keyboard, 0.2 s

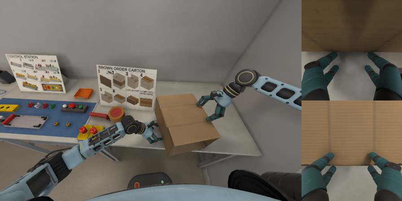R 293 448 304, -42 90 -9, -21 0 98, 81, tips 19 -49 131, 19 48 131, -19 48 131, -19 -48 131. L 33 609 247, 61 78 13, 21 0 -98, 70, tips 19 44 132, 19 -41 132, -19 -41 132, -19 41 132. Base. Head -6 50. Camera 1486, 0 77 64, 100 0 0

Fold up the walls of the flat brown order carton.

R> a5 f2 s1 x1 L> a23 r24 s5 l4 z38 thumb 0 15 -1 index 0 -19 -2 middle 0 -19 -2 ring 0 18 -1
